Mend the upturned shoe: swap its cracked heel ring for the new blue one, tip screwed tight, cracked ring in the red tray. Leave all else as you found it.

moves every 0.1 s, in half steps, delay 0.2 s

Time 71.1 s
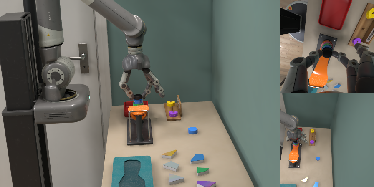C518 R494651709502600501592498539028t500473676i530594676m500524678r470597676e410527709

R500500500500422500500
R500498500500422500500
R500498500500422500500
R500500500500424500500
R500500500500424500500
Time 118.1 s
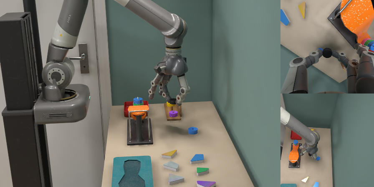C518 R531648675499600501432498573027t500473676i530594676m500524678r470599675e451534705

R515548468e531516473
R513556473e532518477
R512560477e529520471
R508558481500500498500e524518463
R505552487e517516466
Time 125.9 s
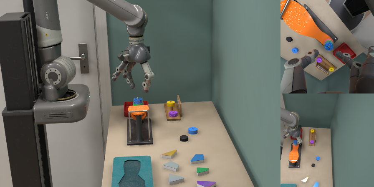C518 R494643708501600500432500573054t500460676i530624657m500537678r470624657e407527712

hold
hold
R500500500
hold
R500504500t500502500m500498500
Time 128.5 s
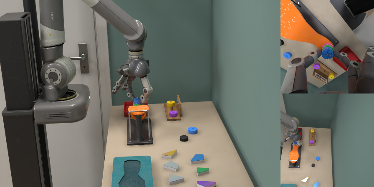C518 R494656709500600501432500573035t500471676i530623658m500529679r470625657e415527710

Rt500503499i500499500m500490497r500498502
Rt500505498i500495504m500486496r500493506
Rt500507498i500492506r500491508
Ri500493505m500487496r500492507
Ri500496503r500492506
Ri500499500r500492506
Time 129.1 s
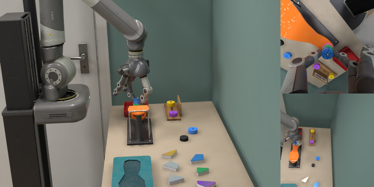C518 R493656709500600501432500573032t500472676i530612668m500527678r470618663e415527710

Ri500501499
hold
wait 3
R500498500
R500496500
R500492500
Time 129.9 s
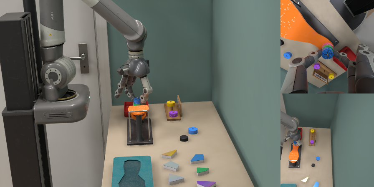C518 R493656709500600501432500573032t500472676i530604673m500527678r470609670e415527710

R498490500
R498490500
R500490500
R500488500
R500488500
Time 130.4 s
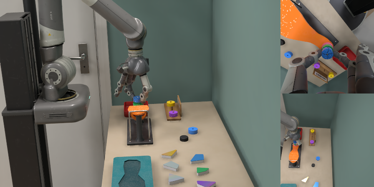C518 R493653709501600501432500573032t500472676i530604673m500527678r470609670e413527711

R498490500
R498490500
R500488500
R500488500
R500490500
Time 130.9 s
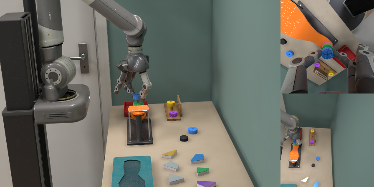C518 R493650709501600501432500573032t500472676i530604673m500527678r470609670e410527711

R500488500
R500488500
R500488500
R502490500
R502490500
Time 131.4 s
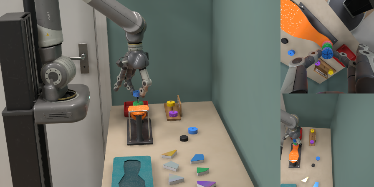C518 R493647709500600501432500573032t500472676i530604673m500527678r470609670e408527711

hold
R500496500
hold
R500500500
hold
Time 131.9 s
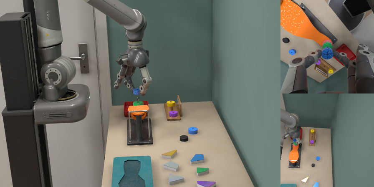C518 R493645709500600501432500573032t500472676i530604673m500527678r470609670e408527712

R499502508
R498502524500502500500
R498502538
R497504547500502500500
R495506553
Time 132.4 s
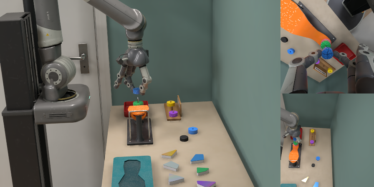C518 R493646712500600501433500574032t500472676i530604673m500527678r470609670e408527712

R494506559500502502500
R492512563
R492520565500502500500
R492528563502504500500
R494534561
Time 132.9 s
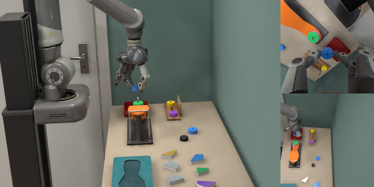C518 R491649730500600500434500575032t500472676i530604673m500527678r470609670e410527712

R495538551502502500500
R496544537
R496548524502502500500
R497550514
R497548508500502498500
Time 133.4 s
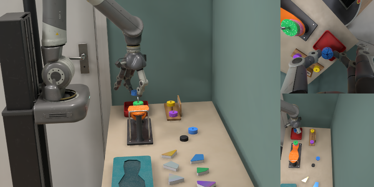C518 R490660742499600500436499577032t500472676i530604673m500527678r470609670e421527713

R498546504
R500534504
R500514502502500500500
Rt500508498i500504497m500488497r500499501
hold
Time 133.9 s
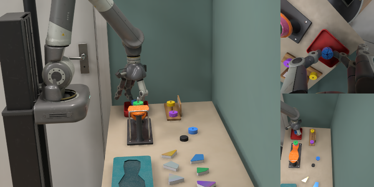C518 R490670744500600500437500578032t500472676i530604673m500527678r470609670e431528713

hold
R500504500
R500508500
R500510498
R500510498
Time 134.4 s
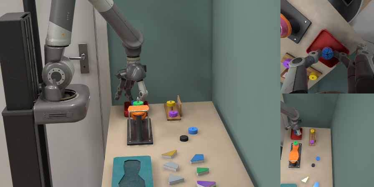C518 R490671744500600500437500578032t500472676i530602674m500527678r470608671e431528713

R500510500
R500510500
R500510500
R502510500
R502510500
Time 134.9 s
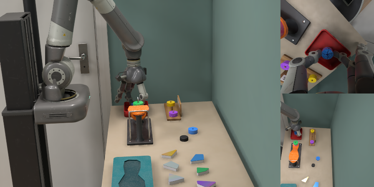C518 R490674744500600500437499578032t500472676i530602674m500527678r470608671e434529713

R500510500
R498508498
R498506498
R500504500
R502504500
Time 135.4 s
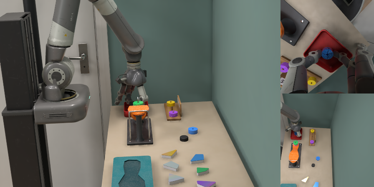C518 R490676743500600500437500578032t500472676i530602674m500527678r470608671e437530713

R502504500
R500504500
R500504500
R500504500
R500504500
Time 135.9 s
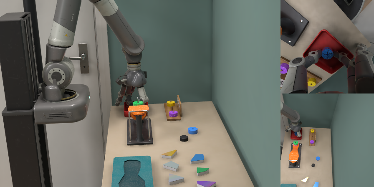C518 R490678743500600500437500578032t500472676i530602674m500527678r470608671e438530714

R498504498
R500500500
hold
R500500500
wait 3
Rt500504499i500503498m500494499
Rt500499500i500501500m500499500
Rt500498500m500501500
Rt500497500m500503500
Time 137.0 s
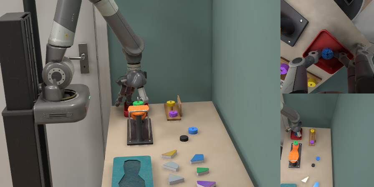C518 R490678743500600501437499578033t500471676i530601675m500527678r470608671e438530714

Rt500497500m500504500
Rt500493500i500507496m500509500r500505497
Rt500493500i500513491m500509500r500509493
Rm500509500r500507495
Ri500510492r500506496
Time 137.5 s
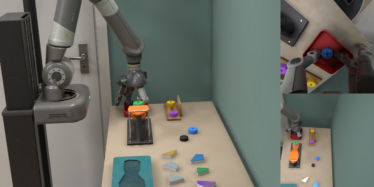C518 R490678743500600501437499578047t500464676i530608670m500535678r470611668e438530714

Ri500511491r500512490
Ri500510492r500509492
Rr500509492
Rm500499500r500505496
Rr500503497
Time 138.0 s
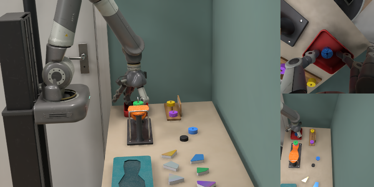C518 R490678743500600501437499578055t500462676i530624658m500540678r470619662e438530714

Rm500498500r500505496
Rr500503497
Rm500498500
Rm500498500
Rm500498500
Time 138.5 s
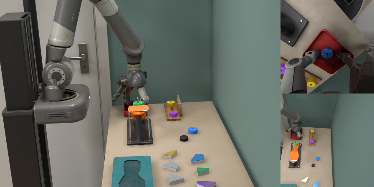C518 R490678744500600501437499578053t500462676i530625657m500538678r470624657e438530714

R500492500m500498499
R500478500
R498466500m500499500
R500460500m500500501
R500458502
R498456502
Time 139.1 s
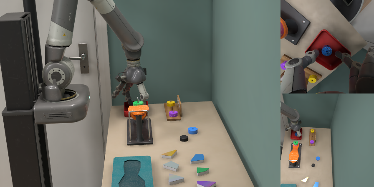C518 R490671743500600501437500578051t500462676i530625657m500536678r470624657e431529713

R502452500
R510446495
R519442490
R527442485
R534448479
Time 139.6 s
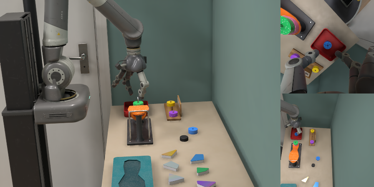C518 R491659743500600501437500578051t500462676i530625657m500536678r470624657e422527713

R538458474
R539468468
R540478462
R542484456
R548488453
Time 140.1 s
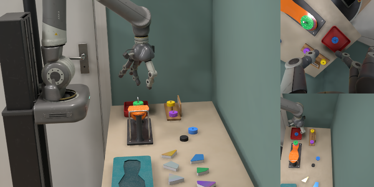C518 R502646735500600501437499578051t500462676i530625657m500536678r470624657e420527712

R551488449
R555490444
R555490442
R551492443
R549494443
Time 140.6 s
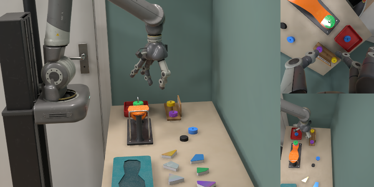C518 R516643720499600501437499578051t500462676i530625657m500536678r470624657e429528709

R549498443
R546502441
R546508439
R544514439
R542522441
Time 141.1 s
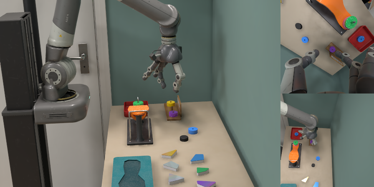C518 R529643704499600501437499578051t500462676i530625657m500536678r470624657e441531705

R541526444
R541526446
R535528452
R528530461
R523530470
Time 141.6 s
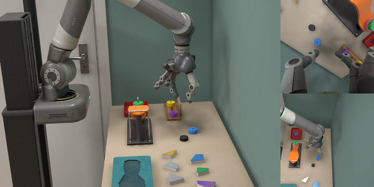C518 R539649690499600501437499578051t500462676i530624657m500536678r470624657e451535700

R520534478
R515540484
R511544489
R509546489
R507548489
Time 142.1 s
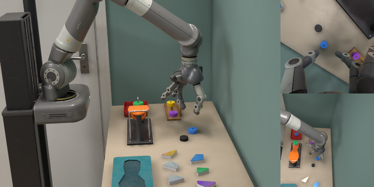C518 R545660683499600501437499578051t500462676i530625657m500536678r470624657e462540695

R505544491
R503540494
R502530496
R500514498
hold
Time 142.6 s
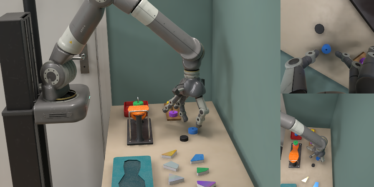C518 R546672681500600501437499578051t500462676i530624657m500536678r470624657e468545693

hold
hold
R500502500500498500500
R502508500
R502512498
R502512498
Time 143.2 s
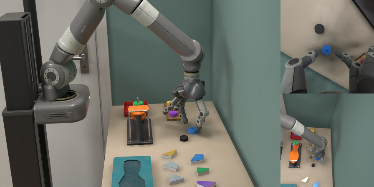C518 R546672681500600500436500577051t500462676i530625657m500536678r470624657e468545693

R500510500
R502510500
R502510500
R502510500
R502510500
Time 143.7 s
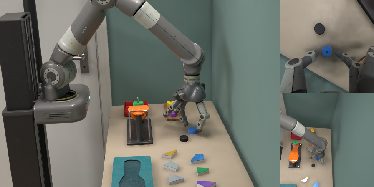C518 R547675681500600500436499577051t500462676i530625657m500536678r470624657e470546692

R502508500
R500506500
hold
R500502500
R500502498
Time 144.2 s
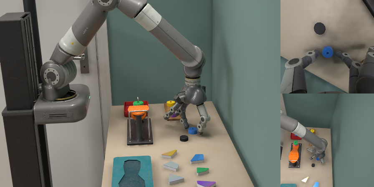C518 R547678681500600500436500577051t500462676i530625657m500536678r470624657e471547692

R500504498
hold
R500502500
R500504500
hold
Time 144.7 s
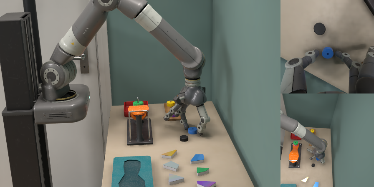C518 R547678680500600500436499577051t500462676i530625657m500536678r470624657e471547692

hold
Rm500501500
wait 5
R500500502t500505500m500495500
hold
R500500502t500505500m500495500
Rt500505500m500495500
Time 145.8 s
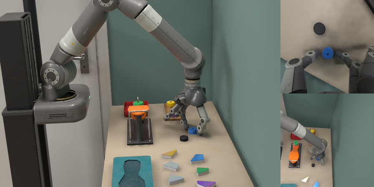C518 R547679681500600501436499577045t500465676i530625657m500533678r470624657e472548692

Rt500505500m500495500
Rt500505500m500495500
Rt500505500m500495500
Rt500502499m500497499
Rt500504498i500498502m500492497r500496504
Rt500507498i500493506m500488496r500493506
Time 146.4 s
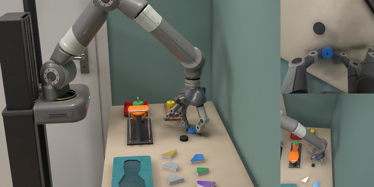C518 R547679681500600501436499577035t500470676i530625657m500528679r470624657e471548692

Rt500507498i500491508r500493506
Rt500508498i500491507m500488497r500492506
Ri500491507r500492506
Ri500494504r500492506
R500496500i500497502r500492505
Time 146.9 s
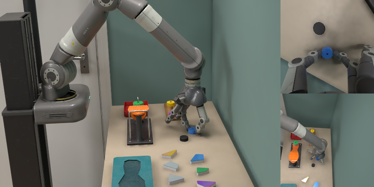C518 R547679681500600500436500577033t500471676i530611668m500527678r470614666e472548692

R502484500r500492505
R502468500i500497502r500493504
R502458502r500493504
R502454502
R498452502
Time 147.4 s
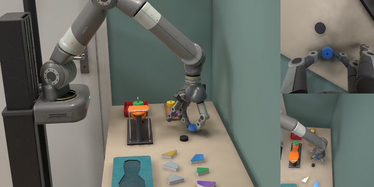C518 R548673681500600501436500577033t500471676i530607671m500527678r470603673e469546692

R492450503500498500500r500497501
R485446510
R478442516r500497501
R472438519r500497501
R470438519500498502500
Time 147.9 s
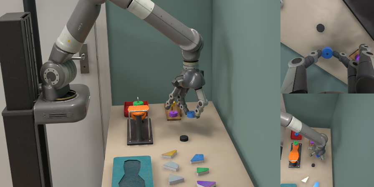C518 R545658683501600500436500577033t500471676i530606672m500527678r470597675e460540695

R466448520
R462456522
R454462525
R446466525500498500500
R439470528
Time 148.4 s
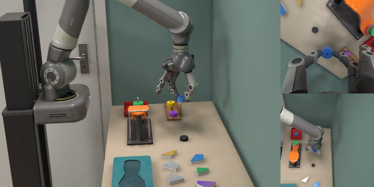C518 R534644689500600500435500576033t500471676i530606672m500527678r470595676e446533700

R435474531500498502500
R433480531
R435486531
R435492533
R437498534500498502500
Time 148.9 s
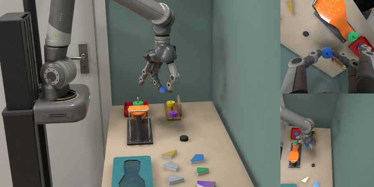C518 R517638697501600500434501575033t500471676i530606672m500527678r470595676e427528707

R439504534
R441508532
R448508527
R458508522500498502500
R468512517
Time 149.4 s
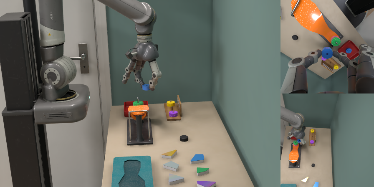C518 R500639706501600500433501574033t500471676i530606672m500527678r470595676e412527712

R475518515
R483526510
R486532505502498500500
R492522503
hold
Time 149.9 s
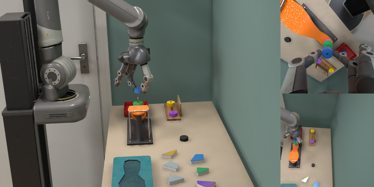C518 R494645709500600500432500573033t500471676i530606672m500527678r470595676e408527713

hold
R500502498
R500506496
R498506496
R498504498500502502500
R498502498
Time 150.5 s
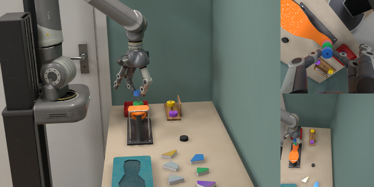C518 R494647709500600500432500573033t500471676i530606672m500527678r470595676e409527712

R500502498500500500500
hold
hold
hold
R500502500
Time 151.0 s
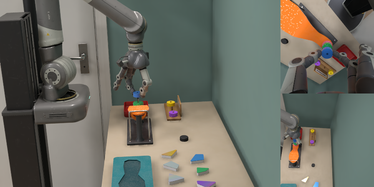C518 R493647709500600501432499574033t500471676i530606672m500527678r470595676e409527712

R500504500
R500506500
R500504502
R500504500
R500504500
R500504498
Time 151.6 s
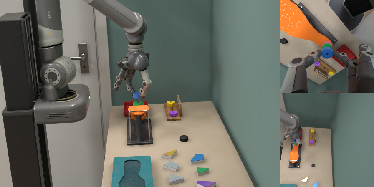C518 R493649709500600500432499574033t500471676i530606672m500527678r470595676e410527712

R500504498
R500506500
R502510500
R502510500
R500508500
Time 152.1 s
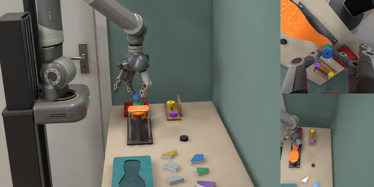C518 R493650709500600501432499574033t500471676i530606672m500527678r470595676e411527712

R500500500
hold
hold
hold
hold
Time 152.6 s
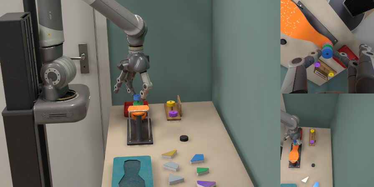C518 R493651709500600501432499574033t500471675i530606672m500527678r470595676e412527712

hold
hold
R498500500
hold
R498500502
hold
